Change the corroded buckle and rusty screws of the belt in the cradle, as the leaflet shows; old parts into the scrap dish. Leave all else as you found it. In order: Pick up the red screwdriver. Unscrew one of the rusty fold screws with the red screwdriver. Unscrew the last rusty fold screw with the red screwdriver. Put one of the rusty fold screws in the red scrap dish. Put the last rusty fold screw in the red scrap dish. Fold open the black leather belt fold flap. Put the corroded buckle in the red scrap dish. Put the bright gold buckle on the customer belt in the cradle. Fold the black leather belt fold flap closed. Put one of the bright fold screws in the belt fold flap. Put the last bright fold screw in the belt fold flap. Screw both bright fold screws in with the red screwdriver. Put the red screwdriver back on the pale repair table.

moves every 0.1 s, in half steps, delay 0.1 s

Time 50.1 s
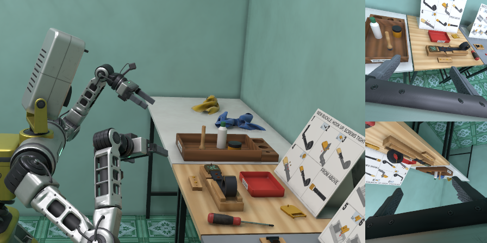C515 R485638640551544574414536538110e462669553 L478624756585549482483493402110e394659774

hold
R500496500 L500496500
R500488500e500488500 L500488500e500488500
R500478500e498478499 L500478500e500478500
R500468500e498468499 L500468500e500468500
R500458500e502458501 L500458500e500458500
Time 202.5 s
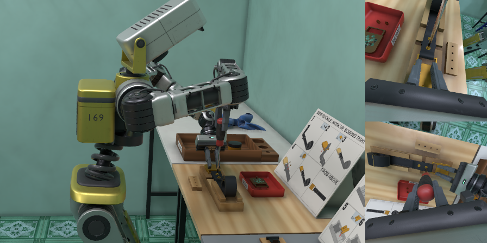C515 R544631707500600500436500577028e544579635 L541672720513564424401500483021e477599784

R500502500500386500500
R502502501500386500500
R502500501500386500500
R500500500500384500500
R501500498500384500500
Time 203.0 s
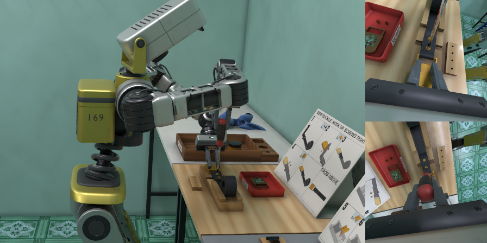C515 R544631707500600500402500479028e544581636 L541672720513564424401500483021e477599784

R502500501500386500500
R502500501500386500500
R500500500501384498500
R500500500501384498500
R500502500500386500500
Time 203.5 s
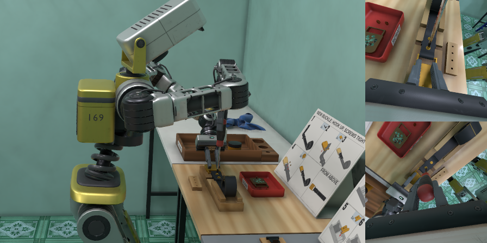C515 R544631707500600500474500403028e545583636 L541672720513564424401500483021e477599784

R499502502500394500500
R502508501500434500500
R500514500498484499500
R500512500498544499500
R500510500500592500500
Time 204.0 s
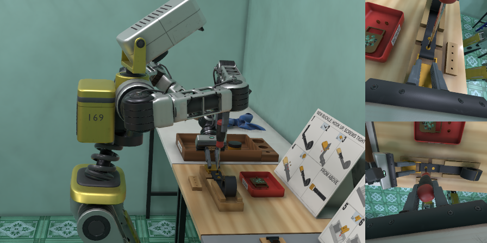C515 R544632707500600500544500410028e545584636 L541672720513564424401500483021e477599784

R503510499499612502500
R502510501499616502500
R500510500500618500500
R500510500500618500500
R500510500500618500500
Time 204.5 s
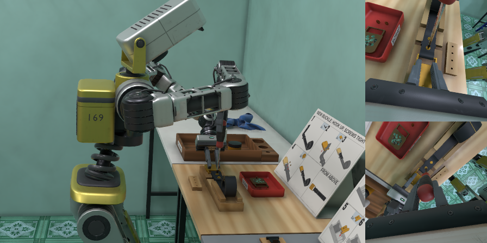C515 R544632707500600500450500414028e545583636 L541672720513564424401500483021e477599784

R502510501500618500500
R502510501500616500500
R502510501500616500500
R502510501500618500500
R502510501500618500500
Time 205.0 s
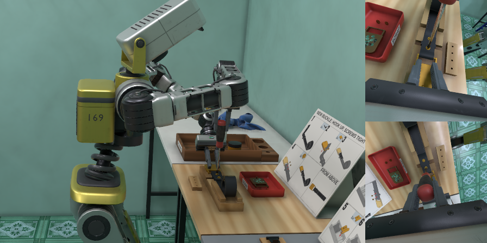C515 R544632707500600500400500505028e544581635 L541672720513564424401500483021e477599784

R502510501500618500500e501504503
R502510501498618499500
R502510501498618499500
R502510501500618500500
R502510501500616500500
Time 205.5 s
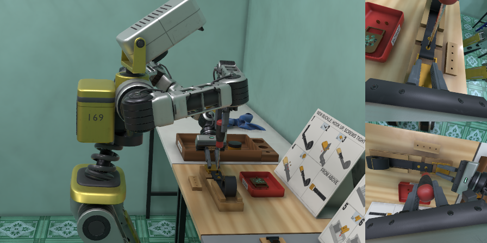C515 R543632708499600500459500591028e544580635 L541672720513564424401500483021e477599784

R502510501498616499500
R502510501498618499500
R502510501500618500500
R503512499500618500500
R502512501498610499500
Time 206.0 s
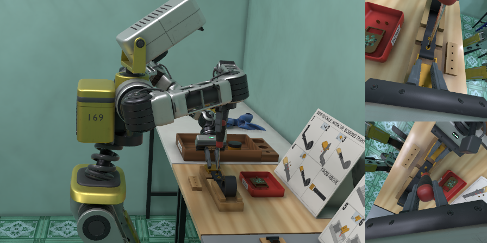C515 R544632708500600501570499571028e544577635 L541672720513564424401500483021e477599784

R502512501498570499500
hold
R503510499500508500500
hold
hold
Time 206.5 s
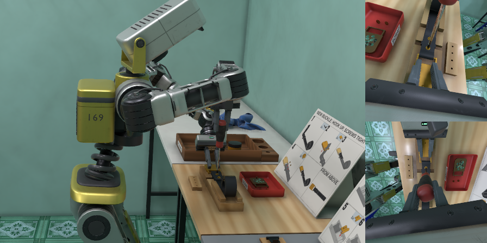C515 R544632708500600501593500538028e543576635 L541672720513564424401500483021e477599784

R500500500
R500492500498494499500
R502490501498454499500
R500492500500410500500
R500498500500388500500
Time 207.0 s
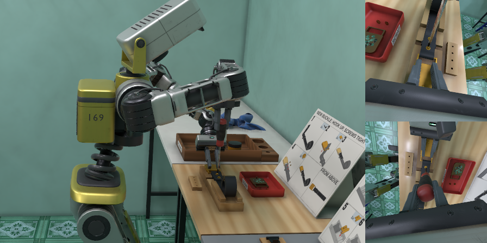C515 R544631708500600500581500559028e543576635 L541672720513564424401500483021e477599784

R500500500500384500500
R500502500500384500500
R500502500501384498500
R500500500501386498500
R500500500500386500500
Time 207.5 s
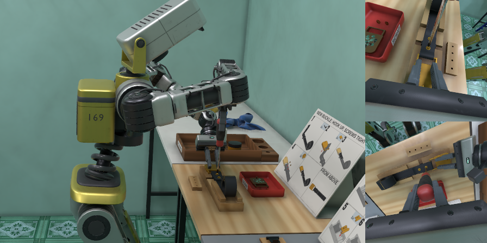C515 R544631707500600500484500599028e544579635 L541672720513564424401500483021e477599784

R500500500500384500500
R500500500500384500500
R500500500500384500500
R500502500500384500500
R502502501500384500500
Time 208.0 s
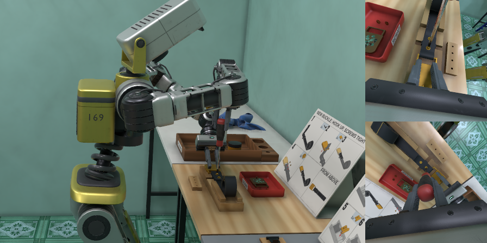C515 R544631707500600500405500531028e544581636 L541672720513564424401500483021e477599784

R502500501500384500500
R500500500500384500500
R500500500500384500500
R502500501500384500500
R502500501500384500500
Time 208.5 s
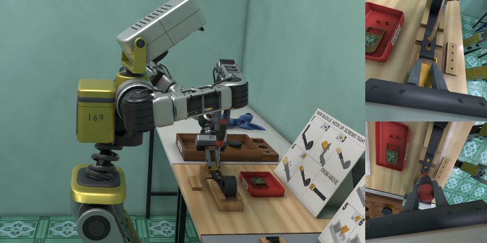C515 R544631707500600499430500429028e544582636 L541672720513564424401500483021e477599784

R500500500500384500500
R500500500500384500500
R502502501500384500500
R500502500500392500500
R500508500500434500500
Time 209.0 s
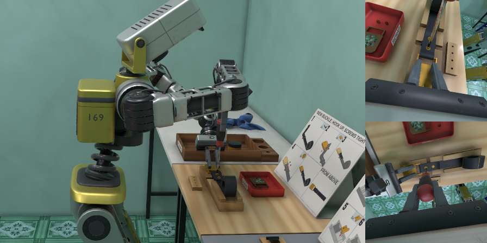C515 R544631707500600500531500405028e545584636 L541672720513564424401500483021e477599784

R500514500
R500512500500510500500
R502510501500524500500
R502510501500518500500
R502510501500508500500
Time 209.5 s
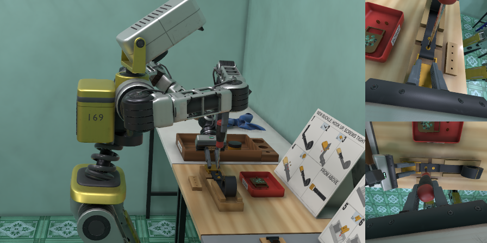C515 R544632707500600500540500408028e545584636 L541672720513564424401500483021e477599784

hold
hold
R500510500500550500500
R500510500500600500500
R502512501500618500500
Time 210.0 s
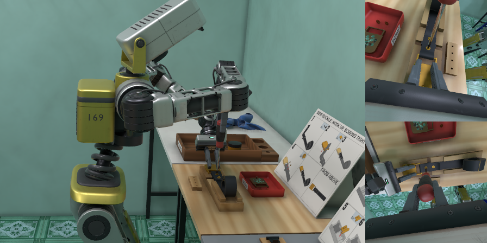C515 R544632707501600500515500401028e545584636 L541672720513564424401500483021e477599784

R502512501499620502500
R502512501499622502500
R500512500500622500500
R500512500500622500500
R502512501500624500500
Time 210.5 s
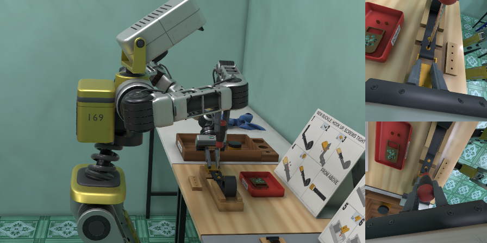C515 R544632707500600500420500440028e545583636 L541672720513564424401500483021e477599784

R502512501499624502500e501508503
R502512501499624502500
R502512501500624500500
R502512501500624500500
R502512501500626500500
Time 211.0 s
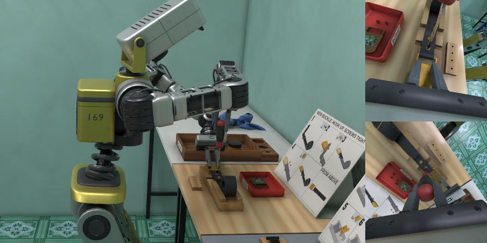C515 R543632707500600500410500544028e545582635 L541672720513564424401500483021e477599784

R502512501499620502500
R502512501499592502500
R502512501498564499500
R502512501498552499500
R502512501500550500500
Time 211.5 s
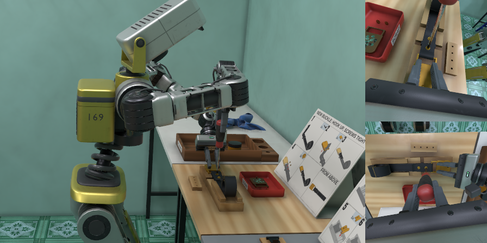C515 R543632707500600500471500596028e544581635 L541672720513564424401500483021e477599784

R502512501500550500500
R502512501499548502500
R502512501499542502500
R502512501500536500500
R502512501500526500500
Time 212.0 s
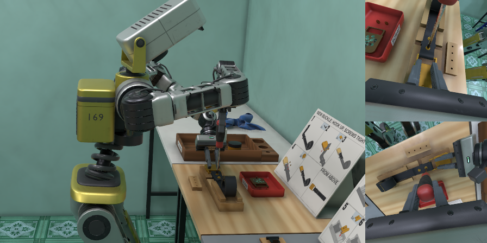C515 R543632707500600501500499600028e544580635 L541672720513564424401500483021e477599784

hold
hold
R502512501499524502500
R502512501499538502500
R502512501500542500500
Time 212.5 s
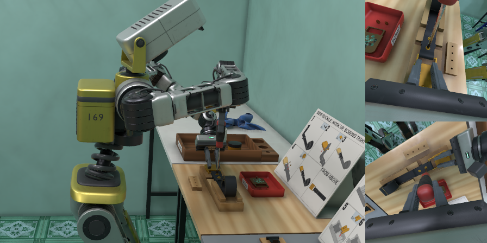C515 R543632707500600501514499599028e544580635 L541672720513564424401500483021e477599784

R502512501500542500500
R502512501499544502500
R502512501499544502500
R502512501497542501500
R502512501497542501500
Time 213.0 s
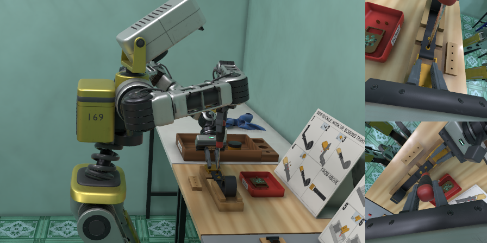C515 R543632708500600501540499592028e544579635 L541672720513564424401500483021e477599784

R502512501500544500500
R503512499500544500500
R503512499499544502500
R502512501499544502500
R502512501498544499500
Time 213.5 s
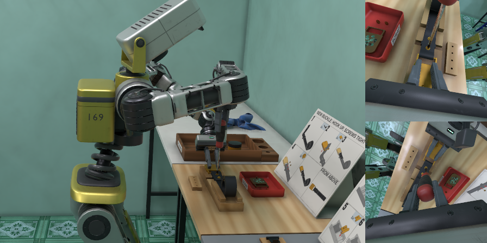C515 R544632708500600501566499575028e544579635 L541672720513564424401500483021e477599784

R502512501498544499500
R503512499499544502500
R503512499499544502500
R502512501499542502500
R500512500498542499500
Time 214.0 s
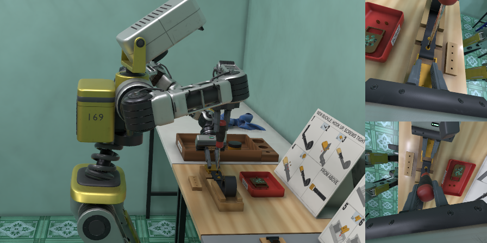C515 R544632708500600501586500552028e544578635 L541672720513564424401500483021e477599784

R500512500498544499500
R503512499499542502500
R503512499499534502500
hold
hold
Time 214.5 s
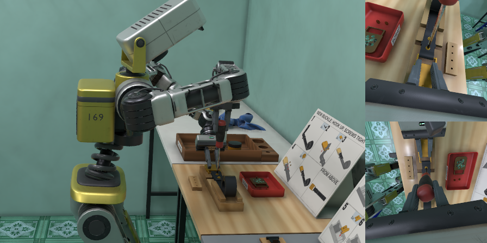C515 R543632708500600501594499533030e544577635 L541672720513564424401500483021e477599784

hold
R504506501499512502500
R504502501499508502500
R502498501500504500500
R500494500500500500500
R500484500
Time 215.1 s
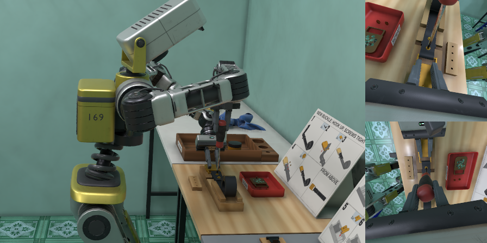C515 R544632708500600501594500534030e544577635 L541672720513564424401500483021e477599784

R501474498 L498500499
R503460497 L496488499501500503500
R508450490501498496500 L498474493503498510526
R524466464507486486500 L514462473501482532500
R545486435511476474500 L530456451497466554500
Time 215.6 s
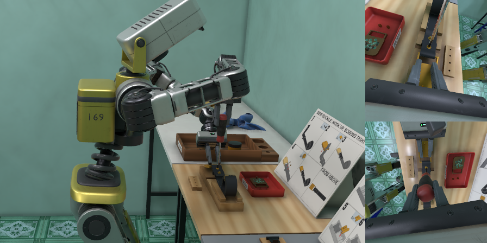C515 R544625707500600502594500535030e544574634 L542667719512564424402498482023e476597784

R562504418513472464500 L543450439498458565500
R553516419512466466500 L546450438500456570500e578464473
R550524420512466468500 L546450438502454571500e583454464
R551524418510468467500 L546450438502452571500
R553518419508470467500 L546450438504450570500
